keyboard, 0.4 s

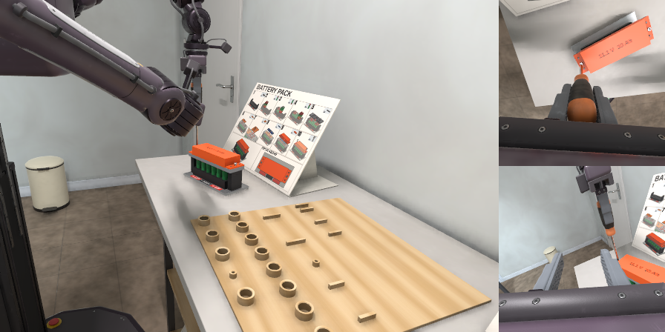R -173 137 794, -25 9 96, 94 26 22, 52. L -149 149 990, 0 100 -1, 21 -1 -98, 29. Base. Camera 389, 2 34 94, 100 -5 0

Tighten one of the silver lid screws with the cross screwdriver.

L> q51 x29
